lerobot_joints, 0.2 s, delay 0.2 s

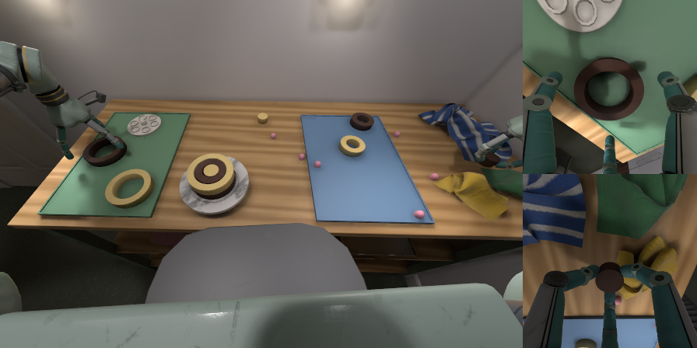R joints 96 72 -97 47 -122 109 -25, 428 -698 82, 0 0 -100, -82 58 0, 35, tips 0 -25 146, 22 12 146, -22 13 146. L joints 98 50 -109 51 -108 100 -136, 576 507 67, 0 0 -100, -26 -97 0, 142, tips 0 82 147, 71 -41 147, -71 -41 147. Torso joints 304. Base. Camera 99 -5 509, 58 -3 -81, -5 -100 0
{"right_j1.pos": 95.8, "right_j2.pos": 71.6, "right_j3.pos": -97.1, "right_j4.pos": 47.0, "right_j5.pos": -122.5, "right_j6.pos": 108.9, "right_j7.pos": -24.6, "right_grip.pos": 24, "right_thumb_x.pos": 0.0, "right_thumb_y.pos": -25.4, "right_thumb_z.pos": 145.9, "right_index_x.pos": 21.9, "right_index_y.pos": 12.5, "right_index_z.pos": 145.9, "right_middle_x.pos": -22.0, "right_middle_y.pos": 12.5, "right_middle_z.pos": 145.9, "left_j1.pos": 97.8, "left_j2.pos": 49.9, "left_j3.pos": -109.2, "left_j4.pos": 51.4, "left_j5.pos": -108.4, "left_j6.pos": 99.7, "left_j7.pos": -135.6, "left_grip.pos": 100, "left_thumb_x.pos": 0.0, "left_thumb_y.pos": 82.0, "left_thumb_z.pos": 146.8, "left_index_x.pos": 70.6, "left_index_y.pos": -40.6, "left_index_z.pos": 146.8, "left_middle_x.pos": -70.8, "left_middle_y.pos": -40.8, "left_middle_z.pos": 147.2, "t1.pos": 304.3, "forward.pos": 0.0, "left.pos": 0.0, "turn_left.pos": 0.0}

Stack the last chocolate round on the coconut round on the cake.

{"right_j1.pos": 96.6, "right_j2.pos": 74.5, "right_j3.pos": -96.6, "right_j4.pos": 57.7, "right_j5.pos": -123.9, "right_j6.pos": 109.9, "right_j7.pos": -17.3, "right_grip.pos": 13, "right_thumb_x.pos": 0.0, "right_thumb_y.pos": -11.4, "right_thumb_z.pos": 139.9, "right_index_x.pos": 3.9, "right_index_y.pos": 2.4, "right_index_z.pos": 136.9, "right_middle_x.pos": -4.9, "right_middle_y.pos": 2.5, "right_middle_z.pos": 137.8, "left_j1.pos": 97.8, "left_j2.pos": 50.0, "left_j3.pos": -109.2, "left_j4.pos": 51.5, "left_j5.pos": -108.5, "left_j6.pos": 99.7, "left_j7.pos": -135.6, "left_grip.pos": 100, "left_thumb_x.pos": 0.0, "left_thumb_y.pos": 82.7, "left_thumb_z.pos": 146.2, "left_index_x.pos": 70.6, "left_index_y.pos": -40.7, "left_index_z.pos": 146.7, "left_middle_x.pos": -70.7, "left_middle_y.pos": -40.8, "left_middle_z.pos": 147.3, "t1.pos": 304.3, "forward.pos": 0.0, "left.pos": 0.0, "turn_left.pos": 0.0}
